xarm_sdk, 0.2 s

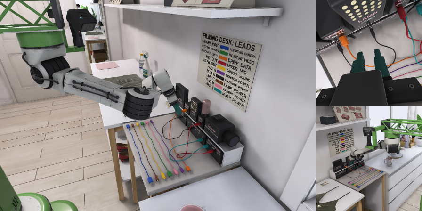R 895 20 955, 41 -10 -91, -25 -97 -1, 24. Base. Camera 473 -799 1492, 30 82 -48, 94 -35 -1
arm.set_servo_cartesian([895.4, 19.9, 954.7, -179.6, -25.0, -14.7])
arm.set_gripper_position(215)
base.move(0.0, 0.0, 0.0)

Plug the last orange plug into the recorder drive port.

arm.set_servo_cartesian([881.9, -3.5, 954.3, -180.0, -25.1, -22.2])
